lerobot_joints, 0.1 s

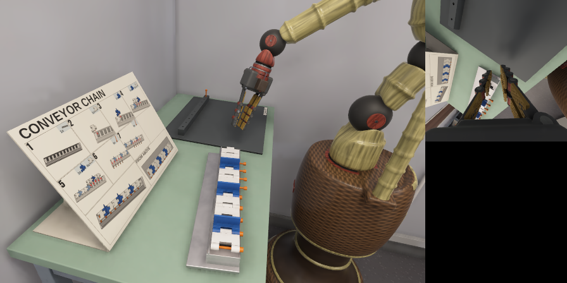R joints -8 -27 43 109 21 41 -135, 452 126 107, 22 27 -94, -75 -57 -34, 22. Torso joints 103. Camera 310 915 485, 24 -83 -51, -95 -32 6
{"j1.pos": -8.0, "j2.pos": -26.8, "j3.pos": 43.2, "j4.pos": 109.3, "j5.pos": 21.0, "j6.pos": 40.8, "j7.pos": -134.8, "grip.pos": 17, "t1.pos": 102.7}

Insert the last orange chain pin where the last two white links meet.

{"j1.pos": 4.8, "j2.pos": -25.1, "j3.pos": 44.6, "j4.pos": 107.5, "j5.pos": 34.6, "j6.pos": 42.0, "j7.pos": -134.1, "grip.pos": 17, "t1.pos": 102.7}
